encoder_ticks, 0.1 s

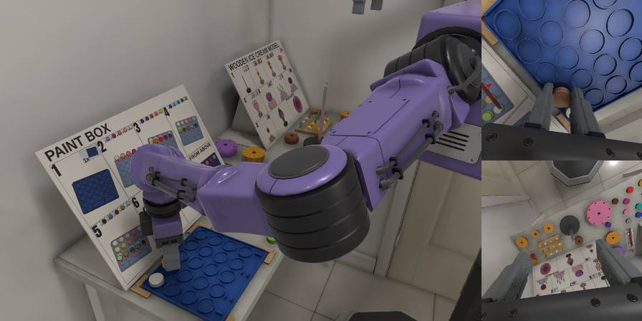R joints 170 40 42 112 -2 -107 80, 381 -187 1215, 0 0 -100, 0 100 0, 94. L joints 144 100 16 103 52 86 -134, 385 500 815, 0 0 -100, -86 50 0, 27. Torso joints 767. Base. Camera -70 778 1335, 60 -63 -50, -73 -69 0
3977,2499,2523,3328,2025,830,2957,94,3684,3183,2231,3225,2640,3024,523,27,767,0,0,2048

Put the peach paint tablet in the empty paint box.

3976,2499,2523,3328,2025,830,2957,94,3686,3182,2227,3224,2642,3020,525,23,767,0,0,2048
